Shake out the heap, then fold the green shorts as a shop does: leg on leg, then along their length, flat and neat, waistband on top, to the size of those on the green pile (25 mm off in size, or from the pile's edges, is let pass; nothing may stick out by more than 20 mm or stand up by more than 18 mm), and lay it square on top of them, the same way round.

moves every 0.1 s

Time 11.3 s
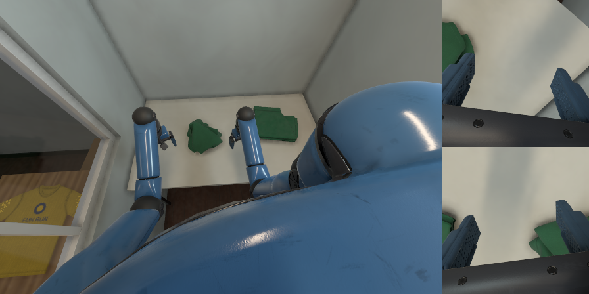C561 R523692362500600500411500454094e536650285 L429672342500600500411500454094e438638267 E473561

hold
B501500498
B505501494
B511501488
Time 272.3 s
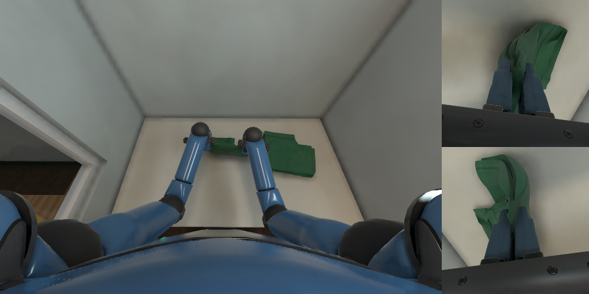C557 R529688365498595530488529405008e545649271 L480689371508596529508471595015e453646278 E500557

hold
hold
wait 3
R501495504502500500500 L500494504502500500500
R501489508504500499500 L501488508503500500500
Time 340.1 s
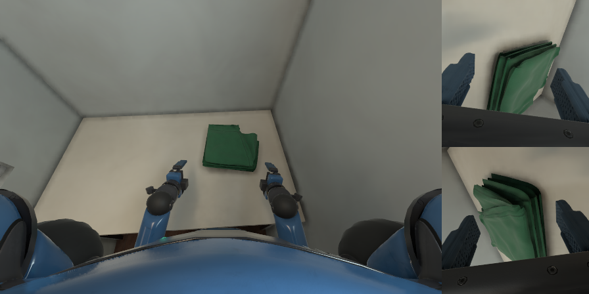C557 R547668321503568574489573433094e558641200 L456667323510566574502425567094e435643203 E500557

done
